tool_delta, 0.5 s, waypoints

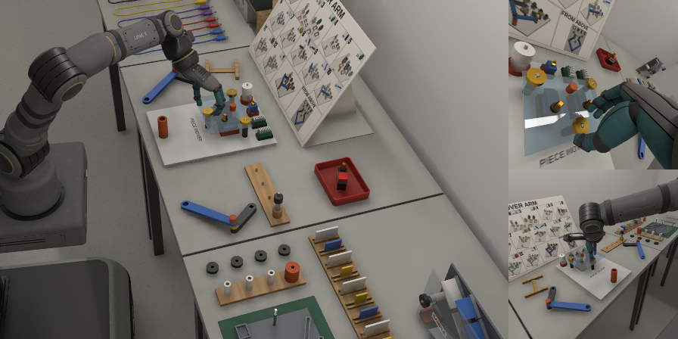R -71 1057 1269, 0 100 0, 86 0 -52, 37, tips 13 14 104, 18 64 105, 3 64 105. Camera 1134, 3 71 71, 100 -4 0

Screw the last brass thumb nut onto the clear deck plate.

R500499500500500404501t500500500i500500500m500500500
